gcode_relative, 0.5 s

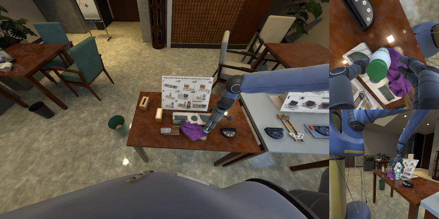R 548 -302 879, 1 0 -100, -83 56 -1, 75, tips 0 -49 177, 15 48 178, -15 48 178. Base. Camera 130 -2 1587, 59 5 -80, 8 -100 0

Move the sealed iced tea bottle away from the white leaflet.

G91 G1 X6.7 Y-13.4 Z4.1 A0.0 B0.0 C0.0 S76.1
M100 (thumb) 0.0 -1.2 0.1
